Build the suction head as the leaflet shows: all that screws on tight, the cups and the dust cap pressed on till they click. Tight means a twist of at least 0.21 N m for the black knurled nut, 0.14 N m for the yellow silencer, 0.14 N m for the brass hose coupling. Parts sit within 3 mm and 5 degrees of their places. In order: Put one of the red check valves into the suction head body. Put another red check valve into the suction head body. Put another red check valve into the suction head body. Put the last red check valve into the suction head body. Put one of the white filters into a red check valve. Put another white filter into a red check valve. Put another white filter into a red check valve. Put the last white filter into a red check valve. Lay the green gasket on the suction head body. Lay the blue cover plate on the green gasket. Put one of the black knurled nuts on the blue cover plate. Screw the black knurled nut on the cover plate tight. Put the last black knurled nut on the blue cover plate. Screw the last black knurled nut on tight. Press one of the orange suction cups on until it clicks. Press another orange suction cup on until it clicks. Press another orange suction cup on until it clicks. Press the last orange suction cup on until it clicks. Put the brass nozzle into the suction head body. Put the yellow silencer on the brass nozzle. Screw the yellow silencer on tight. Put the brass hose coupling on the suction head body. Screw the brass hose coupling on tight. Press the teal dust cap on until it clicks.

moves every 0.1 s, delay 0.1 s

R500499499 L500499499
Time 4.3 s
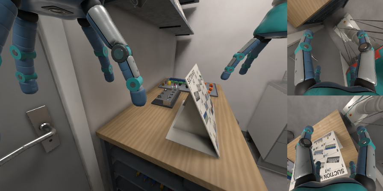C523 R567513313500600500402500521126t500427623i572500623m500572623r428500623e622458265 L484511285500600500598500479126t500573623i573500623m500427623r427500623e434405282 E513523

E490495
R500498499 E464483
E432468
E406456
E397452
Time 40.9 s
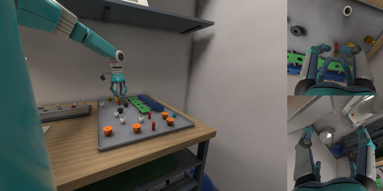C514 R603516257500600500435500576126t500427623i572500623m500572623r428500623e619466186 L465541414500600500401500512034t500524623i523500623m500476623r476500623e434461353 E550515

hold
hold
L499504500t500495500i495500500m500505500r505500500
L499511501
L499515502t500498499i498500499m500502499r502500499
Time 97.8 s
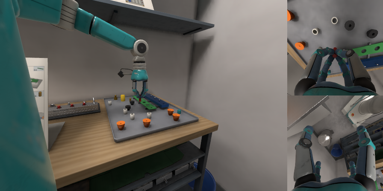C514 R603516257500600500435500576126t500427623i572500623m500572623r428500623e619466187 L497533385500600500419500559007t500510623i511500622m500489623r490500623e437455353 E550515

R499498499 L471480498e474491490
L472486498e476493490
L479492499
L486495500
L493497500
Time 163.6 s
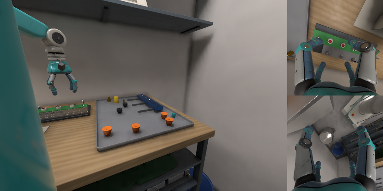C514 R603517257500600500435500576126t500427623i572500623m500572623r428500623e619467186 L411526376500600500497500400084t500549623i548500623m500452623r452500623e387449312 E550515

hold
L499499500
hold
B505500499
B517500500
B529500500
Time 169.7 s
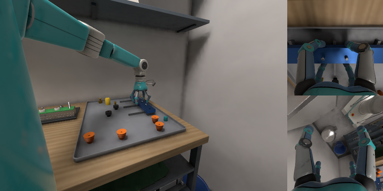C514 R603517257500600500435500576126t500427623i572500623m500572623r428500623e619467187 L497552412500600500593500463066t500540623i540500623m500460623r460500623e455477357 E550515

Lt500475491i465500486m500536486r537500485
L499493499t500477493i467500488m500533488r534500487
L499487499t500479494i469500489m500532489r532500488
L500476500t500480494i470500490m500530490r531500489e497486500
L500469499i471500490e496483499
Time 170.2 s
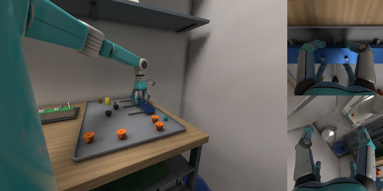C514 R603517257500600500435500576126t500427623i572500623m500572623r428500623e619466186 L497550412499600500593500463064t500539622i539500622m500461623r461500623e454475357 E550515

R499499499 L500470499t500480494m500529490r530500489e497484499
L499479499i472501491r530501490
L500487499r530501490
L499494499
hold
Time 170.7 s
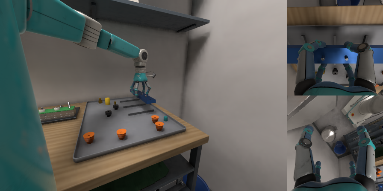C514 R603516257500600500435500576126t500427623i572500623m500572623r428500623e619466187 L497539412500600500593500463064t500539623i539500623m500461623r461500623e453469357 E550515

hold
hold
hold
L499496498
L498496498
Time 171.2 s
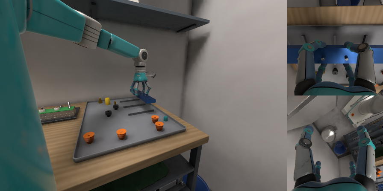C514 R603516257500600500435500576126t500427623i572500623m500572623r428500623e619466187 L497539412500600500593500463064t500539623i539500623m500461623r461500623e453469357 E550515

hold
hold
Li472501491r530501490
Li472501491r530501490
L498492498500502500500i472501491r530501490
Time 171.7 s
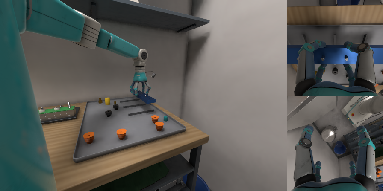C514 R603516257500600500435500576126t500427623i572500623m500572623r428500623e619466187 L497539412500600500593500463064t500539623i539500623m500461623r461500623e452469357 E550515

L495483497500507500500i472501491r530501490
L489475496500511499500i472501491r530501490
L479471493500515500500i472502491r530502490
L471473490501517500500i472502491r530502490
L466479488501518500500i472502491r530502490
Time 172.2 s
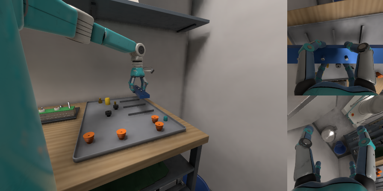C514 R603517257500600500435500576126t500427623i572500623m500572623r428500623e619466187 L492531410500600500586500449064t500539623i539500623m500461623r461500623e445464356 E550515

L463487487500517500500i472502491r530502490
L462492487500517500500i472502491r530502490
L462495488500518500500i472502491r530502490
L462496487500517500500t500481495i472502491r530502490
L462496487500517500500i472502491r530502490
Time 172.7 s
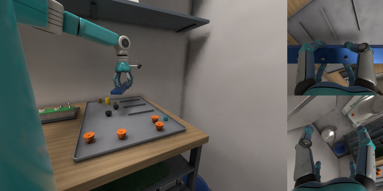C514 R603517257500600500435500576126t500427623i572500623m500572623r428500623e619467187 L473526403500600500564500423064t500539623i539500623m500461623r461500623e425458350 E550515

L462496487500517500500i472502491r530502490
L462496487500517501500t500480494i472502491m501529491r530502489
L463496488500517501500i472502491r530502489
L463496488500517500500i472502491r530502490
L462496487499518500500i472502491r530502490
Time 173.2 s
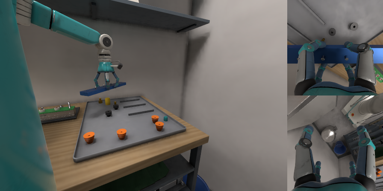C514 R603517257500600500435500576126t500427623i572500623m500572623r428500623e619467187 L452525397500600500535500406064t500539623i539500623m500461623r461500623e409455340 E550515

L462496487500518500500i472502491r530502490
L462496487500517500500i472502491r530502490
L462496487500517501500t500481494i472503491r529503489e481496479
L462496488500517501500i472503491m501528491r529503490
L468497489500515500500i472503491r529503489
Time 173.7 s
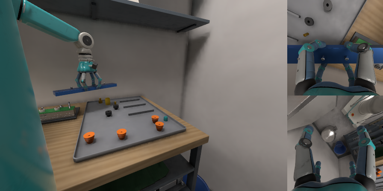C514 R603517257500600500435500576126t500427623i572500623m500572623r428500623e619467187 L431525390500600500502500400064t500539623i539500623m500461623r461500623e398451329 E550515

L477497491500510500500i472503491m501529491r530503490
L487496495500506500500i472503491m501529490r530503489
L494496498i472503491m501529490r530503489
Lt500480494i472503491m501529490r530503489
Li472503491m501529490r530503489
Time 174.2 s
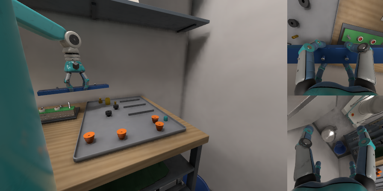C514 R603516257500600500435500576126t500427623i572500623m500572623r428500623e619467187 L421525386500600500485500401064t500539622i539500623m500461623r461500623e393449322 E550515

Li472503491m501529490r530503489
L501497500i472503491m501529490r530503489 B496500501
Li472503491m501529490r530503489 B484500501
Li472503491m501529490r530503489 B469500501
R496496495 Li472503491m501529490r530503489 B458499505
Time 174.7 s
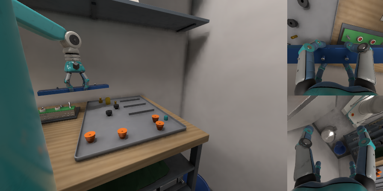C515 R603517257499600499435500576126t500427623i572500623m500572623r428500623e618466186 L421525386500600500485499401064t500539623i539500623m500461623r461500623e392449322 E550515

Li472503491m501529490r530503489 B452499506
Li472504491m501529490r530503489 B452499505
Li472504491m501529490r530504489 B459499505
Li472504491m501529490r530504489 B472499505
Li472504491m501529490r530504489
